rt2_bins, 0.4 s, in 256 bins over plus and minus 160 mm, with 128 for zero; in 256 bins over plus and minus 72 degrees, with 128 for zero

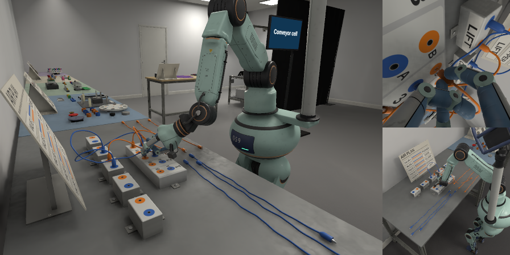R 544 0 65, 58 -57 -59, 43 -41 81, 17, tips 0 28 102, 11 -1 143, -10 -2 142. Base. Camera 827 714 390, -53 -79 -30, -83 55 1

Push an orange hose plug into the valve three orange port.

0 127 129 122 128 128 128 229 128 128 128 128 128 128 128 128 128 128 128 128
